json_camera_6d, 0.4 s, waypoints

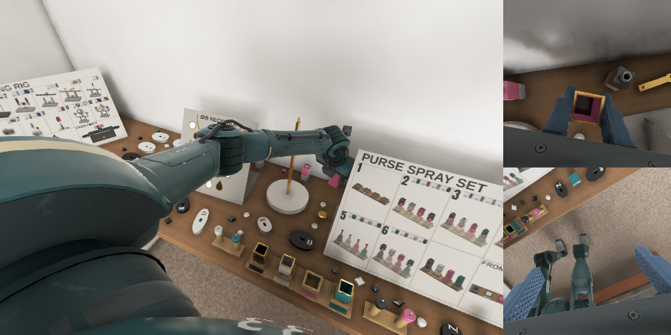R 410 152 150, 0 74 67, 74 45 -50, 110. L 276 22 770, 36 42 83, 68 50 -54, 30. Base. Head 42 42. Camera 626, 0 -74 -67
{"right": {"position": [0.410, 0.152, 0.150], "rotation": [0.669, -0.497, 0.553, 0.743, 0.448, -0.497], "gripper": 0.110}, "left": {"position": [0.276, 0.022, 0.770], "rotation": [0.642, -0.759, 0.108, 0.678, 0.496, -0.543], "gripper": 0.030}, "base": [0.000, 0.000, 0.000], "head": [0.733, 0.733]}

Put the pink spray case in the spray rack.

{"right": {"position": [0.410, 0.152, 0.150], "rotation": [0.669, -0.497, 0.553, 0.743, 0.448, -0.497], "gripper": 0.110}, "left": {"position": [0.274, -0.015, 0.763], "rotation": [0.619, -0.761, 0.193, 0.737, 0.478, -0.479], "gripper": 0.000}, "base": [0.000, 0.000, 0.000], "head": [0.732, 0.733]}
